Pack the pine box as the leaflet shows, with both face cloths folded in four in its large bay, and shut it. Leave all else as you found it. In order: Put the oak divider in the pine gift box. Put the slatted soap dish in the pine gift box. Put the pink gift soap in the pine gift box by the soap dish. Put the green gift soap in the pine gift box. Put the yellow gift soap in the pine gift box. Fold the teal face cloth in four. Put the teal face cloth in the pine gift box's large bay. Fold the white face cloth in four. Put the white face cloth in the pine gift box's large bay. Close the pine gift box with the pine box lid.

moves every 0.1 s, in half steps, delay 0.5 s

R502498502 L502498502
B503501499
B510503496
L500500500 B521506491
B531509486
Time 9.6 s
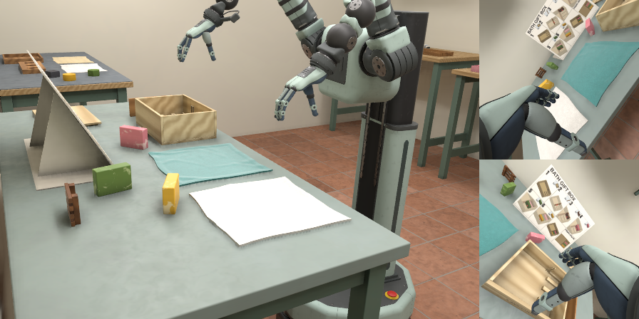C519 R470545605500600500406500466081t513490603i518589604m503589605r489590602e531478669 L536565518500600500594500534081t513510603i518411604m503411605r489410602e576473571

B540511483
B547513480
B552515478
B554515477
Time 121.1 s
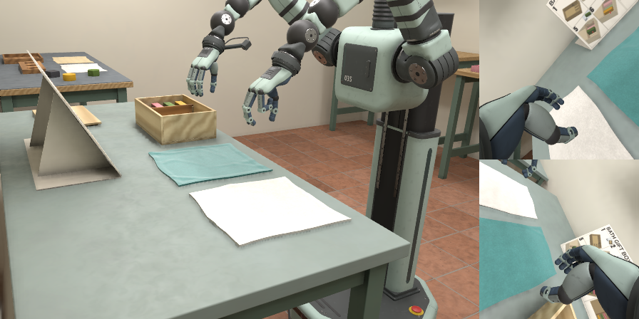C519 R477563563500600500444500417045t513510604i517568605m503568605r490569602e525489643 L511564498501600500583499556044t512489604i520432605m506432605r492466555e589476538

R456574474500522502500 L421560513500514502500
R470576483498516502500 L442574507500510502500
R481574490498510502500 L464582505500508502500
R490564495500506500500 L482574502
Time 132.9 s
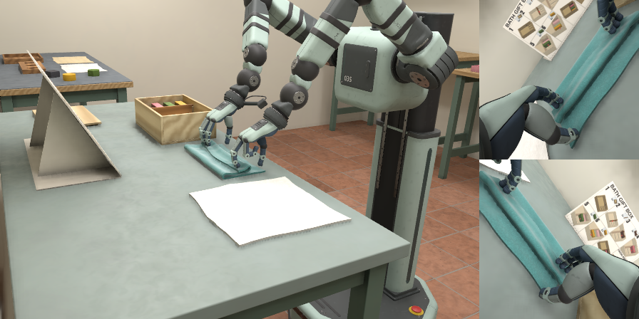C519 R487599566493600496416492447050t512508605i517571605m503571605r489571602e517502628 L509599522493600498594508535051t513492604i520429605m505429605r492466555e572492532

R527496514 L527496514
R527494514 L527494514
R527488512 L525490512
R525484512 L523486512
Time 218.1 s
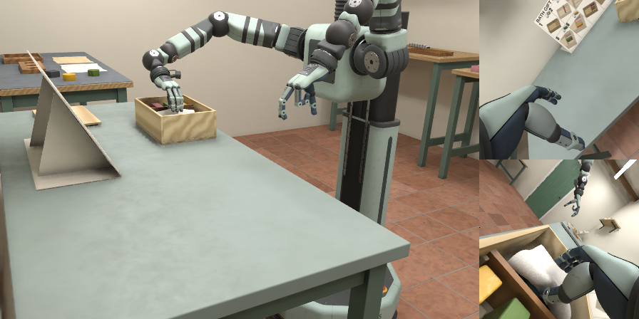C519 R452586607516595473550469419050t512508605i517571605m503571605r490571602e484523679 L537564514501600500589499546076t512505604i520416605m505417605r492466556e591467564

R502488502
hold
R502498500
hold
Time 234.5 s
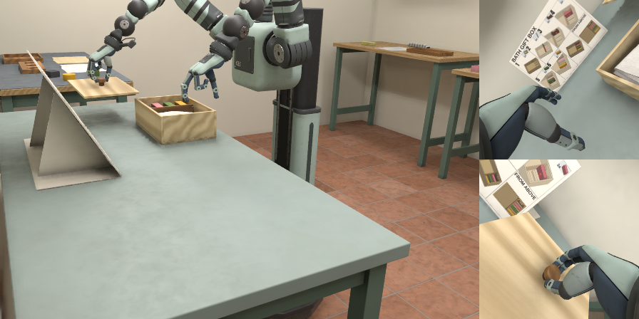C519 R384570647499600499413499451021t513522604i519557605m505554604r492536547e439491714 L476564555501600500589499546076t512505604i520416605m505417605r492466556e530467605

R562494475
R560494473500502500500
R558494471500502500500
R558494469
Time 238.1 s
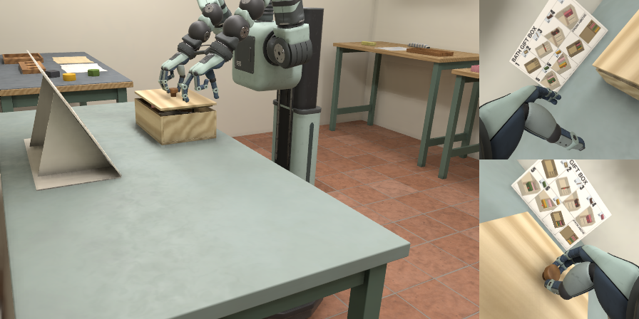C519 R449571614499600498411498455020t513523604i519557605m505554605r492536547e466480677 L476564555501600500589499546076t512505604i520416605m505417605r492466556e530467605

R500506504500500502500t501525491i499484495
R502506504
R502504504
R500502504
hold
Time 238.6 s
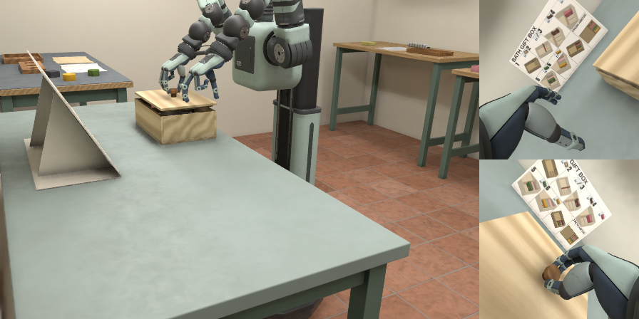C519 R449572614499600498411498455020t513523604i519557605m505554605r492536547e466481677 L476564555501600500589499546076t512505604i520416605m505417605r492466556e530467605

Rt505525491m500490496
hold
hold
Rt506525490
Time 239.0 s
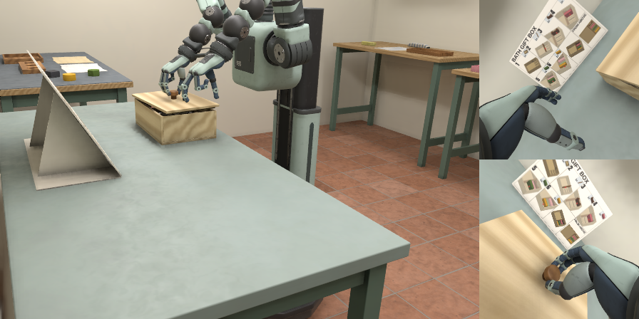C519 R449573614498600498411498455020t510523604i521557605m505554605r492536547e466481676 L476564555501600500589499546076t512505604i520416605m505417605r492466556e530467605

hold
R502498502500502500500
hold
R502498502500504500500
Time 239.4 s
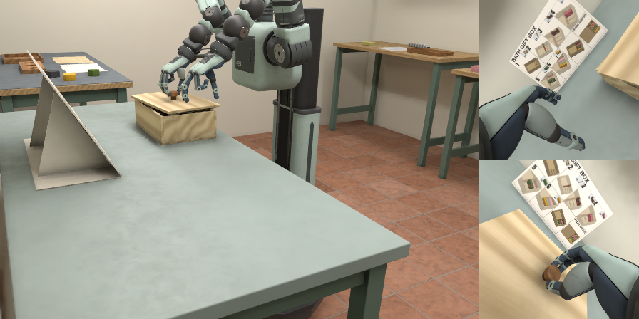C519 R449574614498600498411498455020t510523604i521556605m505554605r492536547e466481676 L476564555501600500589499546076t512505604i520416605m505417605r492466556e530467605

R500496502498506500500
R500496502498506500500
R502498502500508500500t506525490i496484494
R502498502500508502500
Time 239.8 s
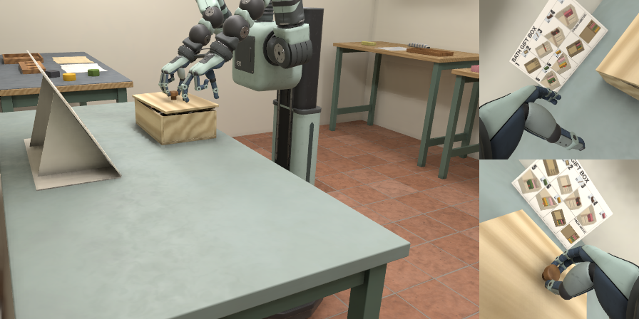C519 R449574614498600498411498455020t512523604i521557605m505554605r492536547e466481675 L476564555501600500589499546076t512505604i520416605m505417605r492466556e530467605

R502498502500508502500
R500498502498508500500
R500498502498508500500
R500498502500506500500
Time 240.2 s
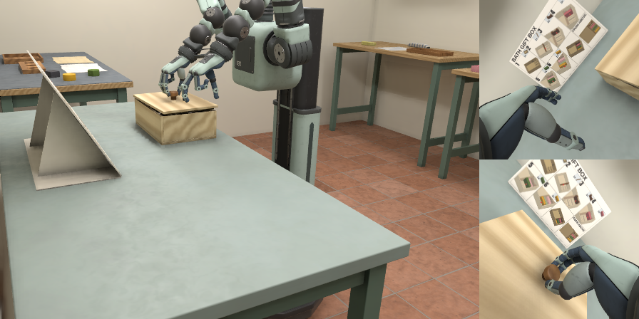C519 R449574614498600498409498459020t512523604i521557605m505554605r492536547e467482675 L476564555501600500589499546076t512505604i520416605m505417605r492466556e530467605

R502498502500504500500t501525490m500492497
R502498502500504500500
hold
hold
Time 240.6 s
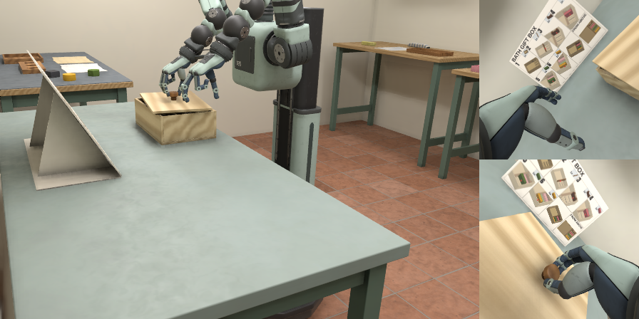C519 R449574614498600498407497464020t515523604i519558605m505553605r492536547e468482673 L476564555501600500589499546076t512505604i520416605m505417605r492466556e530467605

Rt500525491
hold
hold
R500500504
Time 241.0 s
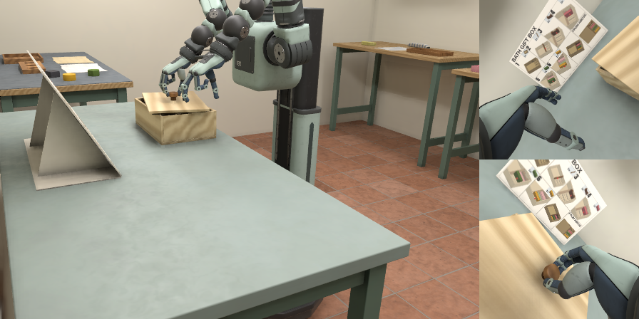C519 R449574613498600498405497468020t516523604i519558605m505553605r492536547e469482672 L476564555501600500589499546076t512505604i520416605m505417605r492466556e530467605

R501502506
R501504506
R501506506
Rt499525490i499483494
hold
R501504506500498500500
R501504506500494500500
R501504506500492500500
R501504506502490500500
R500504504502488500500t497524491
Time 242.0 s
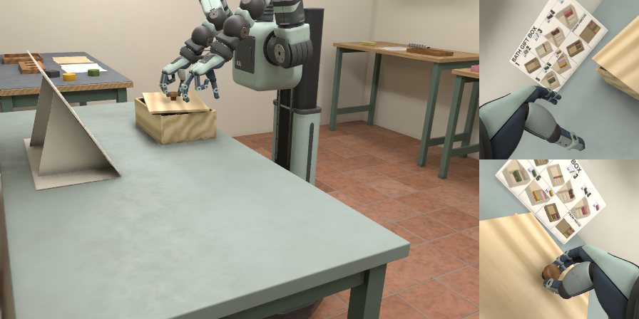C519 R449574614497600498405497468020t515523604i520558605m505553605r492536547e469482672 L476564555500600500589499546076t512505604i520416605m505417605r492466556e530467605

R500504504500488500500
R500504504500488500500
R500504504500488500500
R502504502500488498500m500496498
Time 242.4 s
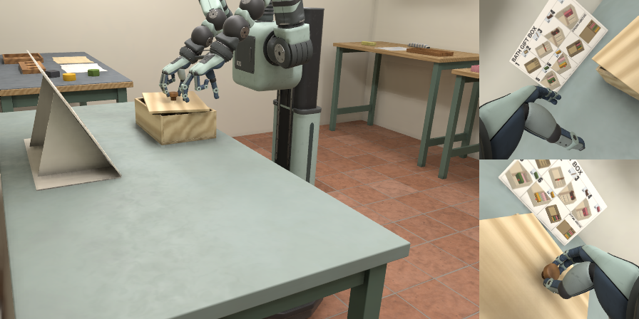C519 R449574614497600497406497465020t516523604i521558605m505553605r492536547e468482672 L476564555501600500589499546076t512505604i520416605m505417605r492466556e530467605

R504502500500490500500t507519492i497486496m499492496
R502500502500492500500t504509496i499496500m499492497
R502500504500494500500t502486506i501510504m500504502r500498509
Rt501489506i501506503m501501503
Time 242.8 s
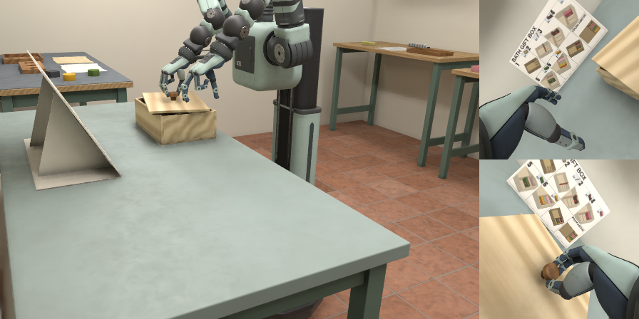C519 R449574614497600497409496458015t509526603i521557605m505550604r492536547e467482674 L476564555501600500589499546076t512505604i520416605m505417605r492466556e530467605

Rt501493505i501502502m501500502
R500498502t500501502i501498501m500497501
Rt500504500i500497500m500495500
Rt500505500i500496500m500495500
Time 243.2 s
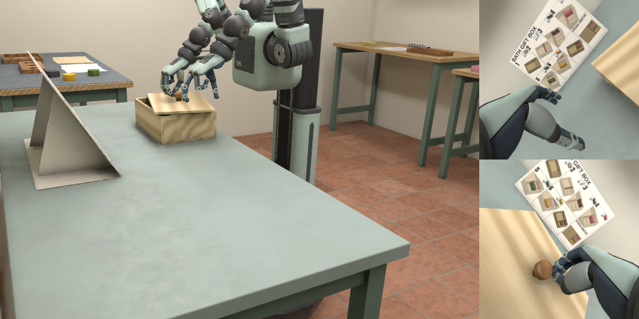C519 R449575614498600498412497452000t511541599i518545602m505546602r492536547e465482675 L476564555500600500589499546076t512505604i520416605m505417605r492466556e530467605

Ri500495500
Rt500496500i500501500m500504500
R501498506t500492500i500506500m500508500
R501498508502500500500t500489500i500510500m500511500
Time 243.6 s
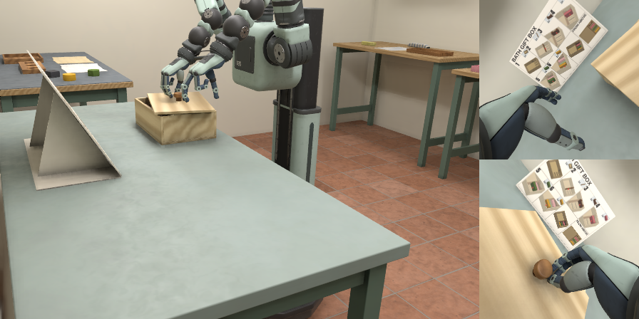C519 R449575614498600498413497451002t512533604i520549605m505546605r492534556e465482676 L476564555501600500589499546076t512505604i520416605m505417605r492466556e530467605

R503496508504500498500t500488500i500511500m500511500
R506496505t500488500i500511500m500511500
R506496505502500498500t500488500i500511500m500511500
R506498505t500488500i500511500m500512500
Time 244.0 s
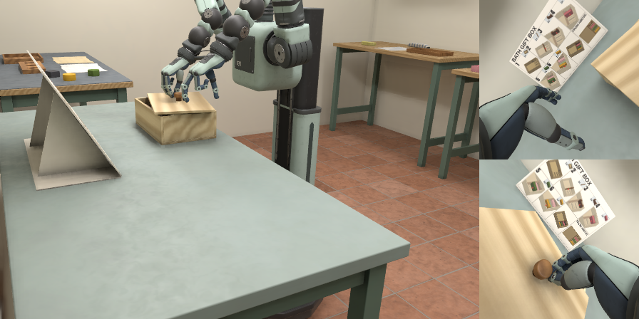C519 R449575614498600498413497451000t512535605i520545605m506544605r492534556e465482676 L476564555501600500589499546076t512505604i520416605m505417605r492466556e530467605

R506498505502500500500t500489500i500510500m500511500
R508498503i500507500
R508498499
R510500495
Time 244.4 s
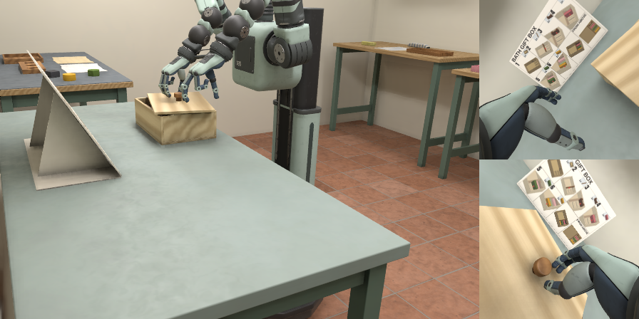C519 R450575615499600499413499451027t512520605i520559605m506559605r492534556e465481676 L476564555501600500589499546076t512505604i520416605m505417605r492466556e530467605

R509500491
R509500489
R509498487
R511498487
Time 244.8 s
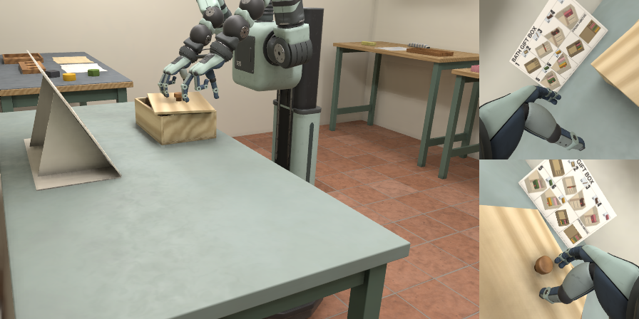C519 R451574615499600501413500451051t512508605i520571605m506571605r492534556e466481676 L476564555501600500589499546076t512505604i520416605m505417605r492466556e530467605

R509498489
R507500491
R506500495
hold
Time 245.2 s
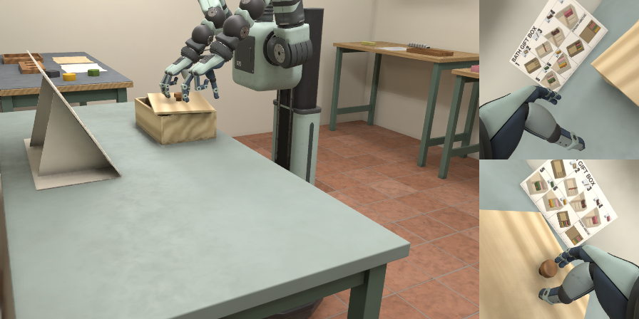C519 R453575613499600501413500451052t512507605i520571605m506572605r492534556e467481674 L476564555501600500589499546076t512505604i520416605m505417605r492466556e530467605

hold
R500498502
hold
hold
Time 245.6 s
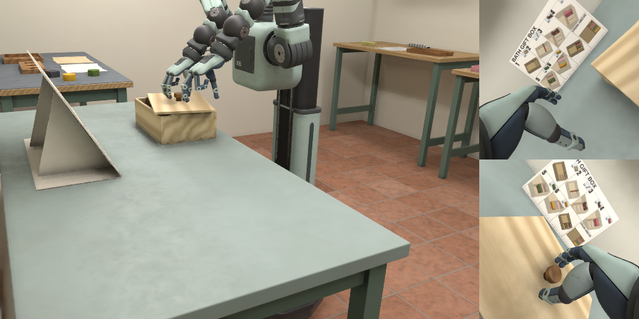C519 R454575610499600501413500451052t512507605i520571605m506572605r492534556e469482672 L476564555501600500589499546076t512505604i520416605m505417605r492466556e530467605

Rt500502500i500498500m500498500
R498500504t500505500i500495500m500495500
Rt500509500i500491500m500491500
Rt500511500i500490500m500490500
Rt500501500i500499500m500499500
Rt501507499i500497500m500497499r500500499
Rt500501500i500497500m500497500r500499500
Rt500504500i500495500m500495500r500499500
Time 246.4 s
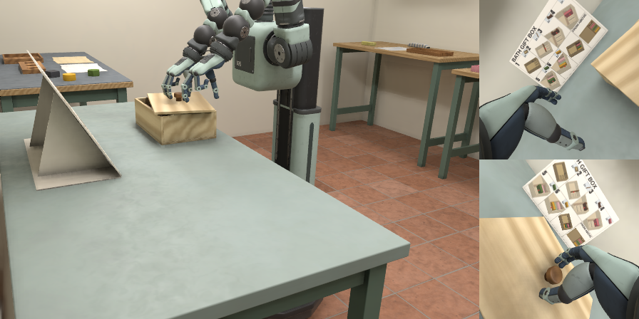C519 R454575610499600501413500451048t512509605i520569605m506570605r492534556e469482672 L476564555501600500589499546076t512505604i520416605m505417605r492466556e530467605

Rt500502500i500499500m500499500r500500501
Rt501509498i499496499m500497499r500501498
Rt501515496i499493498m499494498r500500497
Rt501516496i499492498m499493498
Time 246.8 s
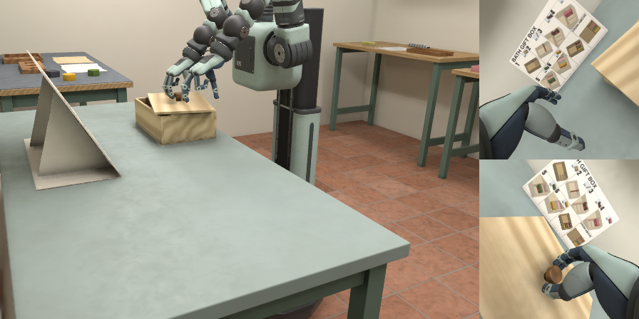C519 R454575610499600501413500451034t512516605i520563605m506563605r492534556e469482672 L476564555501600500589499546076t512505604i520416605m505417605r492466556e530467605

Rr500500498
Rt501513497r500500498
Rt501512497m500495499r500500498
Rt501510498i500494499m500496499r500500498
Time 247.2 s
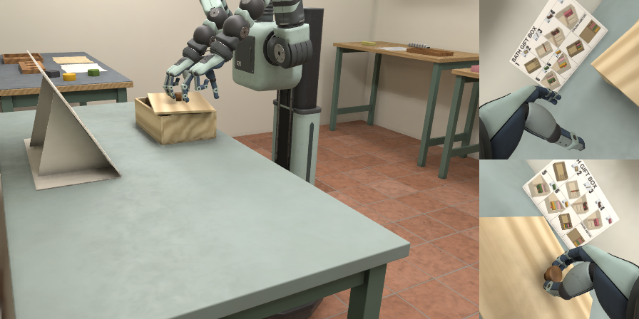C519 R454575610499600501413500451025t513521604i520559605m506559605r492534555e469482672 L476564555501600500589499546076t512505604i520416605m505417605r492466556e530467605

Rt501508498i500496499m500497499r500500498
Rt500507499i500497500m500498500r500500498
R500496504t500505499r500501498
Rt500504499i499498500m501499500
R500494502t500503499r500502500
R500492502t500502499i499499499m500500499r500501501
R500492502t500502500r500500502
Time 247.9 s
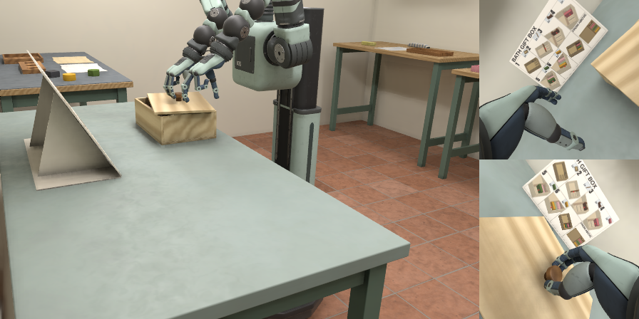C519 R454575610499600501413500451024t513522604i520558605m505558605r492534550e469482672 L476564555501600500589499546076t512505604i520416605m505417605r491466556e530467605

R498494504500496500500t500503500i500499500r500499502
R497496506500494500500t500507499i500497500m500498500
R495498506498492500500t501511497i500495499m500496499r500500499
R495498506498492500500t500509498
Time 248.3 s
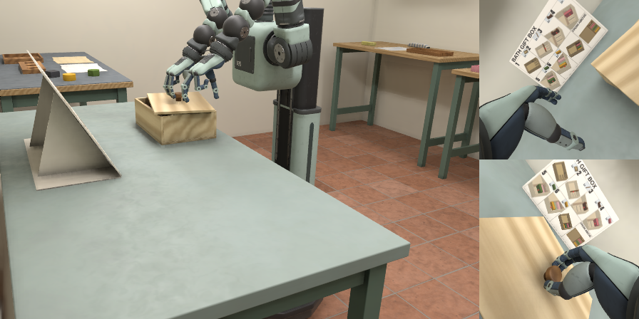C519 R454574610499600501413500451025t513521604i520558605m505558605r492535548e469482672 L476564555501600500589499546076t512505604i520416605m505417605r492466556e530467605

R495498506500492500500t500507498r500501498
R495498506500490500500t500505499i499496499m500498499
R495498506500490500500t500504500i499497500m500498500
R495498506500492500500t500503499m500499500r500500501
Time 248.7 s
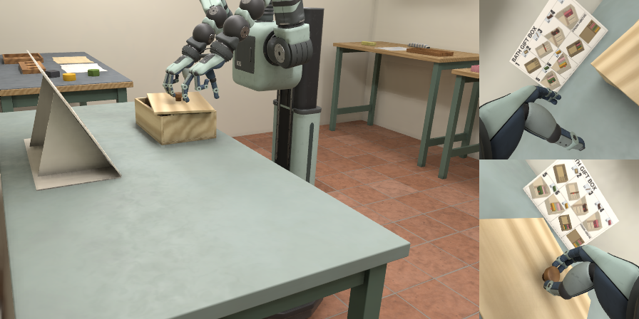C519 R454573610499600501414500450025t513521604i520558605m505558605r492535550e468481674 L476564555501600500589499546076t512505604i520416605m505417605r492466556e530467605

R495498506500492500500i500498500
R495498506500490500500t499503499r500499502
R495498506500492500500t499502500r500499502
R495498506500492500500m501500500r500499502
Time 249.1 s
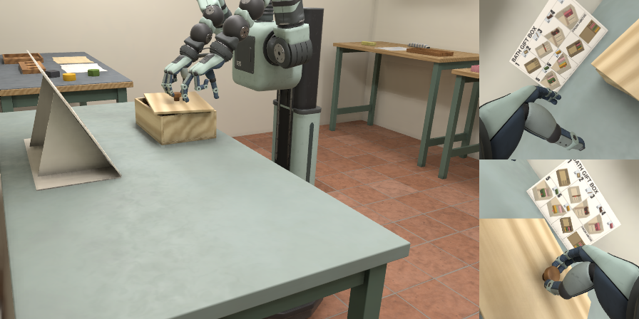C519 R452573611499600500417500444023t513522604i520558605m505557604r492535549e466481676 L476564555501600500589499546076t512505604i520416605m505417605r492466556e530467605

R495500506500494500500i500499500r500500502
R497500506500494500500t500502500
R497500506r500500502
R496498504500496500500m499501500
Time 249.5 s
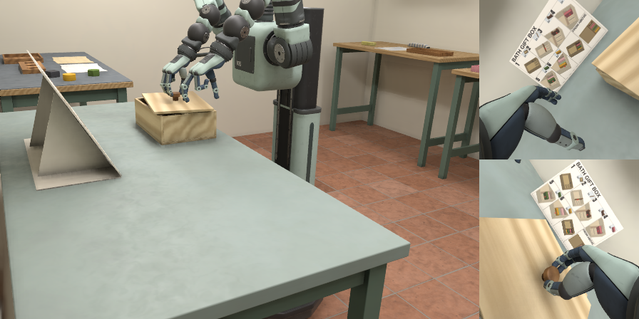C519 R451573612499600500420500439024t513521604i520558606m505557605r492535549e464481678 L476564555501600500589499546076t512505604i520416605m505417605r492466556e530467605

Rt500501499
hold
Rt500501500
Rt500503500
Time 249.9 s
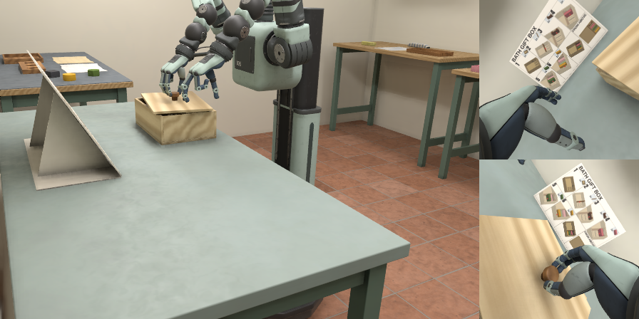C519 R450573612499600501424500435024t513521605i520558606m506557605r492534552e462481680 L476564555501600500589499546076t512505604i520416605m505417605r492466556e530467605

Rt500506499i499498499m500498500
Rt501505499r500500499
Rt501504499m500499500
Rt501502500i500498500
Rt501501500i500499500
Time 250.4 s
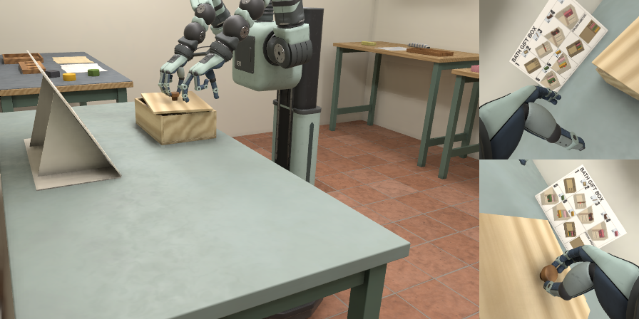C519 R449573612499600501425500433025t512520605i520558606m505558605r492534554e461481681 L476564555501600500589499546076t512505604i520416605m505417605r491466556e530467605

Rt500501500
R502500502t500501500i500501500
Rt500499500m500501500
Ri500501500
Rt500499500i500502500m500502500
Rt500497500i500503500m500504500
Rt500495500i500505500m500506500r500500501
Rt501495500m500505500r500500502
hold
Rr500500502
hold
